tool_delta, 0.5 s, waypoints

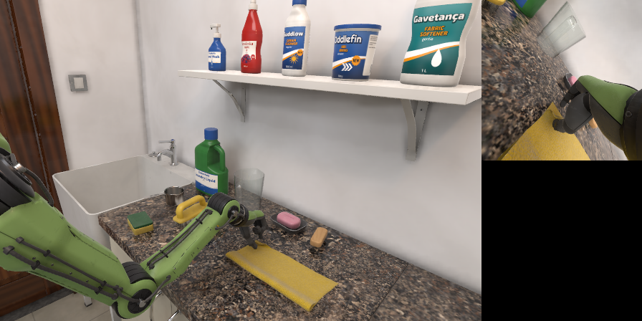R 66 541 781, 37 93 0, 42 -16 89, 17, tips 15 25 124, 15 70 125, 6 43 74, -10 41 66. Camera 564, 1 33 94, 100 -2 0

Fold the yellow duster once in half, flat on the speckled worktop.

R506528495505505498491t500508499i500492499m500500500r500499500
